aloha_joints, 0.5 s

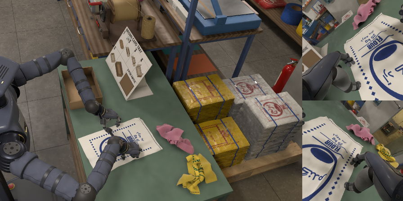R joints 79 47 -92 100 53 -56 53, 601 -183 878, -1 1 -100, 98 19 -1, 56, tips 15 12 125, 24 82 125, 6 82 126, -10 41 65, -21 39 59. L joints 96 20 -115 101 52 -69 103, 563 38 875, -1 -2 -100, -99 -13 1, 55, tips 15 -12 124, 24 -82 125, 6 -82 125, -10 -40 66, -21 -39 59. Torso joints 668. Base. Camera 226 -1037 2270, 33 62 -72, 93 -36 11
[1.679, 0.344, -2.010, 1.759, 0.908, -1.198, 1.802, 0.57, 0.015, -0.012, 0.124, 0.024, -0.082, 0.125, 0.006, -0.082, 0.125, -0.010, -0.040, 0.066, -0.021, -0.039, 0.059, 1.378, 0.823, -1.600, 1.742, 0.918, -0.981, 0.930, 0.58, 0.015, 0.012, 0.125, 0.024, 0.082, 0.125, 0.006, 0.082, 0.126, -0.010, 0.041, 0.065, -0.021, 0.039, 0.059, 0.668, 0.000, 0.000, 0.000]

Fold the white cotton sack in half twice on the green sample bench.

[1.631, 0.330, -2.028, 1.732, 0.856, -1.182, 1.825, 0.59, 0.016, -0.011, 0.124, 0.024, -0.082, 0.125, 0.007, -0.082, 0.125, -0.010, -0.040, 0.066, -0.021, -0.039, 0.059, 1.348, 0.809, -1.634, 1.712, 0.870, -0.927, 0.960, 0.58, 0.015, 0.011, 0.125, 0.023, 0.082, 0.125, 0.007, 0.083, 0.126, -0.010, 0.040, 0.066, -0.021, 0.039, 0.059, 0.669, 0.000, 0.000, 0.000]
